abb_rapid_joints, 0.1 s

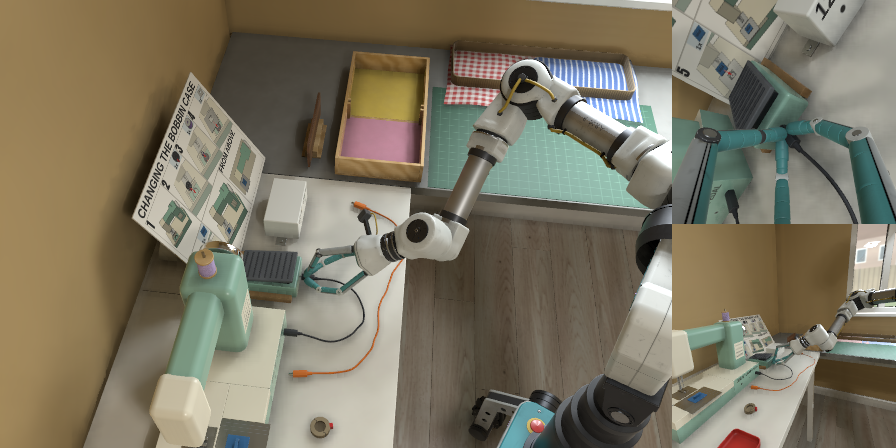R joints 96 25 -127 112 5 -52 -73, 663 97 792, 71 39 -59, -51 -29 -81, 3, tips 0 -3 195, 10 4 197, -9 3 197. Torso joints 256. Base. Camera 198 714 1982, 33 -51 -79, -84 -55 1
MoveAbsJ [95.7,25.1,-126.5,112.3,4.7,-51.7,-73.3], vmax, fine, tool0;
g_MoveTo 3.0;
Set_thumb [0.0,-3.1,194.8];
Set_index [10.1,3.7,197.4];
Set_middle [-9.5,2.6,196.9];
Set_torso [256.0];
Set_base [0.0,0.0,0.0];

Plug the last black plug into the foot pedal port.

MoveAbsJ [95.7,24.5,-126.3,110.9,5.1,-50.9,-73.5], vmax, fine, tool0;
g_MoveTo 0.3;
Set_thumb [0.0,-1.2,194.4];
Set_index [-8.2,-3.1,190.2];
Set_middle [8.6,-2.0,190.3];
